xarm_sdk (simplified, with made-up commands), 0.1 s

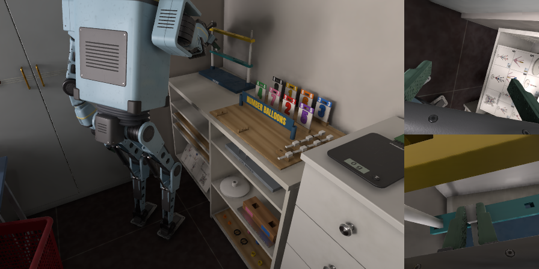R 721 -96 957, 61 -36 -71, -51 -86 0, 15. L 132 298 441, 55 -22 -80, 66 -48 58, 110. Base. Camera -882 -819 1435, 74 39 -55, 45 -89 -3
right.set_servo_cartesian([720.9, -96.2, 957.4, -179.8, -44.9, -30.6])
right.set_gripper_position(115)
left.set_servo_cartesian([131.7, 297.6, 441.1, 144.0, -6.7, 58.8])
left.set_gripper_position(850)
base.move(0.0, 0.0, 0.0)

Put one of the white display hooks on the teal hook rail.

right.set_servo_cartesian([720.6, -95.8, 952.9, -179.8, -44.8, -30.6])
right.set_gripper_position(0)
left.set_servo_cartesian([131.6, 297.8, 441.0, 144.0, -6.7, 58.8])
base.move(0.0, -0.1, 0.0)
